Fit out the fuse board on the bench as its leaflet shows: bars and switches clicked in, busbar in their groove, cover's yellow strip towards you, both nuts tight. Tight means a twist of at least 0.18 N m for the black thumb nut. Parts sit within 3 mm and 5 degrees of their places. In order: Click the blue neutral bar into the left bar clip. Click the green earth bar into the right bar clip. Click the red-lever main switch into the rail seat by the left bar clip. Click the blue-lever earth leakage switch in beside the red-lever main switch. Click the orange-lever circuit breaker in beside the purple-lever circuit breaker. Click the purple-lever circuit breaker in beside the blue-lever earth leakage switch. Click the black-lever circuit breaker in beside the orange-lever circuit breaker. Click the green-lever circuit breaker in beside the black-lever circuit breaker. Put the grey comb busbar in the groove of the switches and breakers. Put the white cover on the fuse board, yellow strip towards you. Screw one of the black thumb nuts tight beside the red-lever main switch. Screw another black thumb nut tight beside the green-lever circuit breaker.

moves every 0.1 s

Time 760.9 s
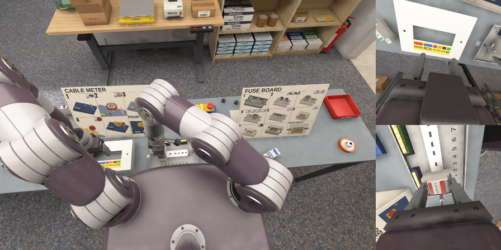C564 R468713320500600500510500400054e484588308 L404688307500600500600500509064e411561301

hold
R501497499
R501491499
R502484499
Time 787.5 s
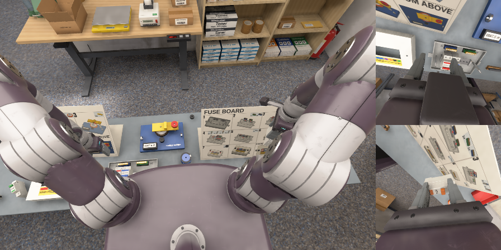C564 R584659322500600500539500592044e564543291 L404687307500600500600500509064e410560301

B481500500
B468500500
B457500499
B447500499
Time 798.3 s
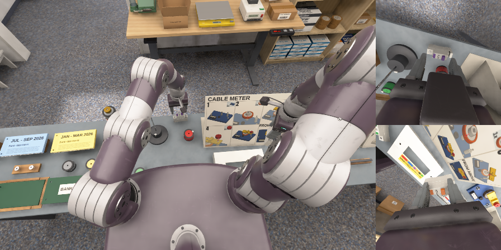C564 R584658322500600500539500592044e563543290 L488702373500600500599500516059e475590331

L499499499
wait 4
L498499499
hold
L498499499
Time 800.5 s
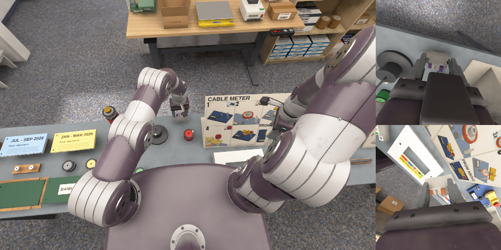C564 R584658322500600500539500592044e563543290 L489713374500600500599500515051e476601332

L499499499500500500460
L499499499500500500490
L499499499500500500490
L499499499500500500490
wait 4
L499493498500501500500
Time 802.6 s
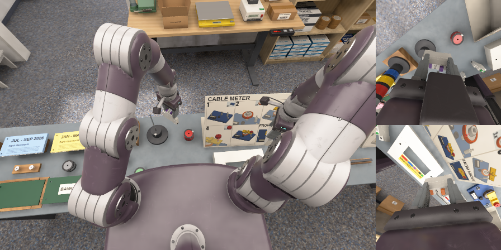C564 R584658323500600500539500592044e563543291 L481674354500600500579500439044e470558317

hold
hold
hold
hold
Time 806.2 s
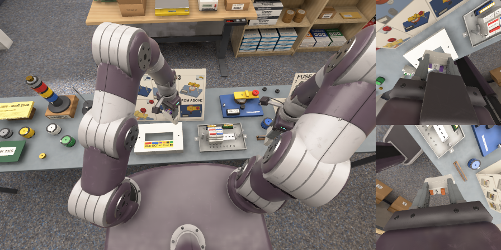C564 R584658322500600500539500592044e559543290 L481673353500600500579500438044e466558316

B500438501
B500441501
B500444501
B500449501
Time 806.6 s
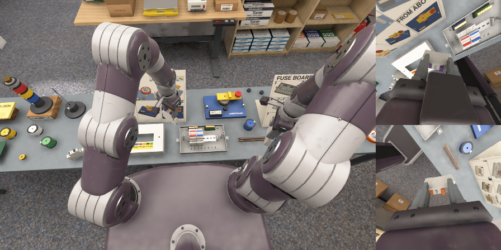C564 R584658322500600500539500592044e559543290 L480673353500600500579500438044e466558316

B500453500
B500459500
B501464501
B501471501
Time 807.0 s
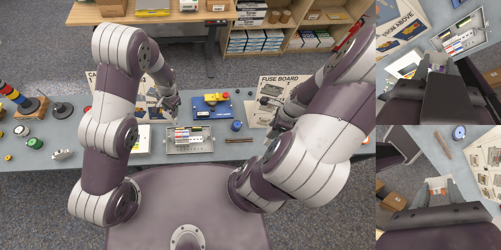C564 R583658323500600500539500592044e560543290 L480673353500600500579500438044e467558316

B500477500
B500483500
B500490500
B501496500
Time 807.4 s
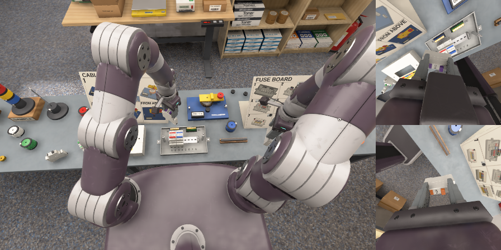C564 R583658322500600500539500592044e562542290 L480673353500600500579500438044e468558316

B509500500
B519501500
B524500500
B518500500
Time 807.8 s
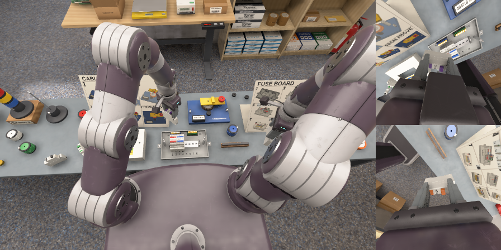C564 R584658323500600500539500592044e563543292 L481673354500600500579500438044e470558317

hold
hold
hold
hold
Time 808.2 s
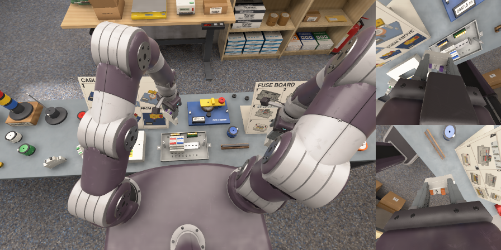C564 R584658322500600501539500592044e563542291 L481673353500600500579500438044e469557317

hold
hold
hold
hold
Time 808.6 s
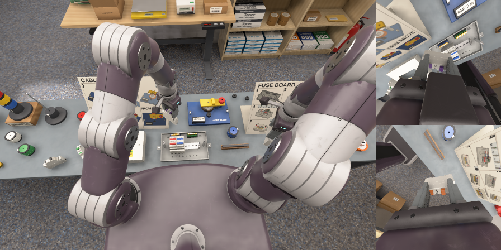C564 R584659322500600500539500592044e563543290 L481674353500600500579500438044e469558315

hold
hold
L505502498500505500500
L512505496500511500500
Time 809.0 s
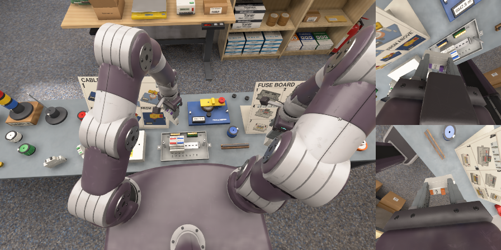C564 R584658323500600500539500592044e563543291 L483674353500600500575500434044e470558317

L519507487500518500500
L524509476500525500500
L530511467500533500500
L533515463500536499500
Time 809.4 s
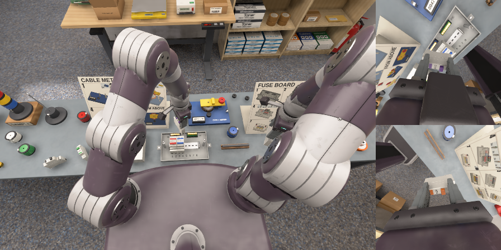C564 R584658322500600500539500592044e563543290 L494679342499600500542501409044e479560314

L530521467500533499500
L523528473499527499500
L513535483499519499500
L504540491500511499500
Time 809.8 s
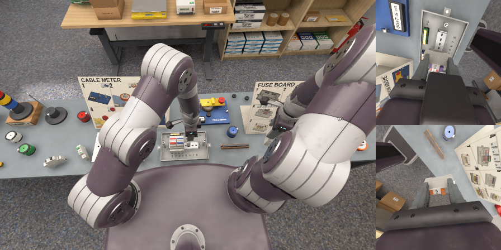C564 R584658323500600500539500592044e562543291 L503693333499600499507499400044e490568314

L499539496
L497535498
L497524499501500500500
L497515500
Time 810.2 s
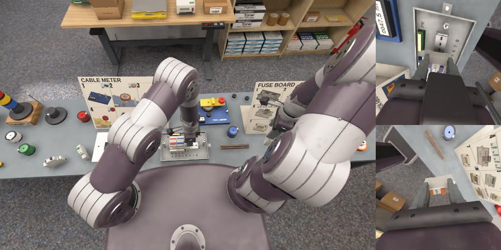C564 R584658322500600500539500592044e563543290 L502706332500600500504500400044e493581318

L498507500
hold
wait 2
L498499498
L496500498
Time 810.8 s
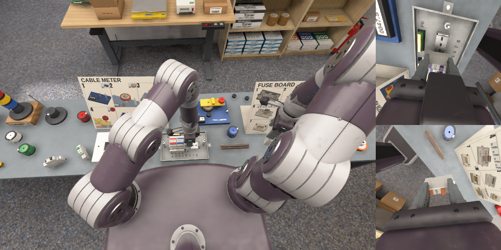C564 R584658323500600500539500592044e563543291 L502708332500600500505500400044e493582319

L495501497
L494501497500499500500
L495502498
L498503499
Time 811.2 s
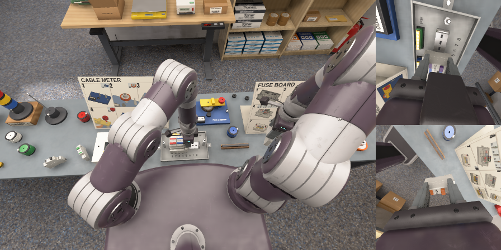C564 R584658323500600500539500592044e563543291 L500709332500600500506500400044e493583320

L499504499
L500504498
L500504498
L499504499
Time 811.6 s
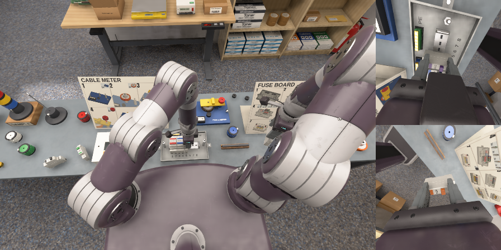C564 R584658323500600500539500592044e563543291 L500711331499600500506500400044e493585320

L499506499
L500507499
L500499499
hold
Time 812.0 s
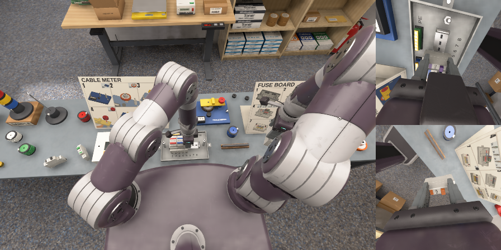C564 R584658323500600500539500592044e563543291 L500711332499600500506500400045e493585321

hold
hold
hold
hold
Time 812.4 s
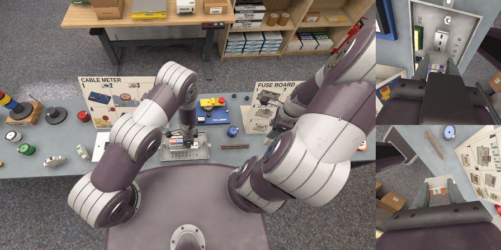C564 R584658323500600500539500592044e563543291 L500711331499600500506500400044e493585320

L500499499500500499514
L500499499500500499511
hold
hold
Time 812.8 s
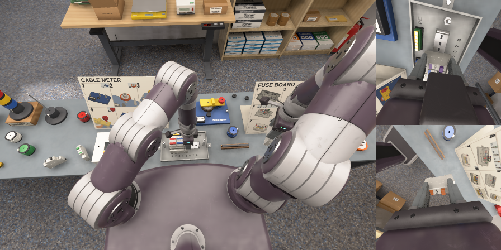C564 R584658323500600500539500592044e563543291 L500711331500600500506500400055e493585320

R497499498500498500500 L499496499
R493501498500494500500 L499490499
R488503501500487500500 L496481499500500501500
R483505506500479500500 L491472499500498501500
